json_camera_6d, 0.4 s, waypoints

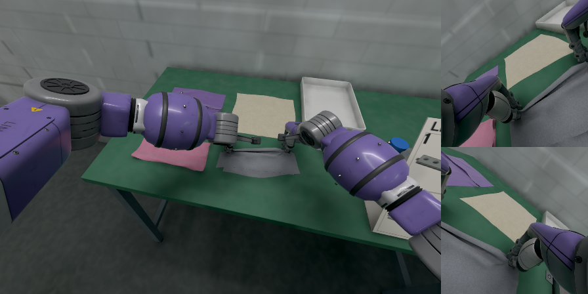R 225 1 682, 0 63 78, 8 -77 63, 0, tips 15 39 124, 24 47 125, 6 50 125, -10 42 57. L 29 2 680, 0 63 77, -7 77 -63, 0, tips 15 -39 125, 25 -50 126, 6 -49 125, -10 -40 61. Base. Head 12 50. Camera 540, 0 -64 -77
{"right": {"position": [0.225, 0.001, 0.682], "rotation": [-0.997, -0.060, 0.048, 0.077, -0.774, 0.629], "gripper": 0.000, "thumb": [0.015, 0.039, 0.124], "index": [0.024, 0.047, 0.125], "middle": [0.006, 0.050, 0.125], "ring": [-0.010, 0.042, 0.057]}, "left": {"position": [0.029, 0.002, 0.680], "rotation": [0.997, 0.056, -0.045, -0.071, 0.772, -0.631], "gripper": 0.000, "thumb": [0.015, -0.039, 0.125], "index": [0.025, -0.050, 0.126], "middle": [0.006, -0.049, 0.125], "ring": [-0.010, -0.040, 0.061]}, "base": [0.000, 0.000, 0.000], "head": [0.209, 0.874]}

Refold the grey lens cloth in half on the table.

{"right": {"position": [0.225, -0.002, 0.669], "rotation": [-0.997, -0.063, 0.051, 0.081, -0.772, 0.630], "gripper": 0.000, "thumb": [0.021, 0.083, 0.097], "index": [0.016, 0.027, 0.113], "middle": [0.004, 0.029, 0.111], "ring": [-0.010, 0.042, 0.056]}, "left": {"position": [0.029, -0.004, 0.669], "rotation": [0.997, 0.065, -0.050, -0.082, 0.772, -0.631], "gripper": 0.000, "thumb": [0.022, -0.085, 0.096], "index": [0.017, -0.027, 0.114], "middle": [0.004, -0.029, 0.111], "ring": [-0.010, -0.041, 0.058]}, "base": [0.000, 0.000, 0.000], "head": [0.209, 0.873]}
